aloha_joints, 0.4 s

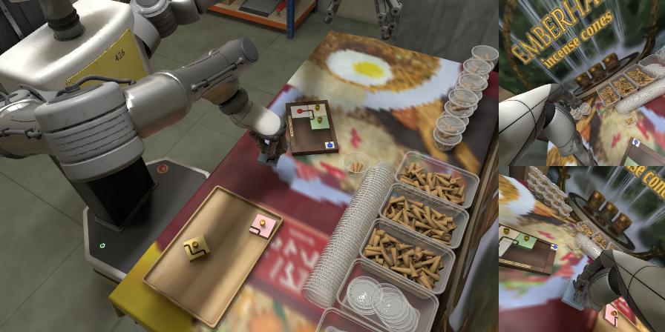R joints 114 37 -92 113 -106 73 -79, 507 40 90, 0 0 -100, 100 8 0, 3, tips 17 41 134, 26 61 136, 7 60 135, -11 46 60. L joints 83 63 -37 114 77 -106 62, 625 231 324, 0 0 -100, -100 0 0, 104, tips 9 10 133, 25 -112 135, 7 -113 135, -11 -113 131. Torso joints 468. Camera 772 -470 754, -33 53 -78, 89 45 -8
[1.457, 1.096, -0.645, 1.982, 1.336, -1.843, 1.085, 1.00, 0.009, 0.010, 0.133, 0.025, -0.112, 0.135, 0.007, -0.113, 0.135, -0.011, -0.113, 0.131, 1.991, 0.649, -1.612, 1.971, -1.858, 1.266, -1.385, 0.02, 0.017, 0.041, 0.134, 0.026, 0.061, 0.136, 0.007, 0.060, 0.135, -0.011, 0.046, 0.060, 0.468]

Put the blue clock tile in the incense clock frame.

[1.457, 1.095, -0.645, 1.982, 1.337, -1.843, 1.086, 1.00, 0.009, 0.010, 0.133, 0.025, -0.112, 0.135, 0.007, -0.113, 0.135, -0.011, -0.113, 0.131, 1.988, 0.505, -1.574, 1.809, -1.849, 1.222, -1.504, 0.00, 0.017, 0.051, 0.131, 0.024, 0.054, 0.133, 0.007, 0.055, 0.133, -0.011, 0.045, 0.061, 0.468]
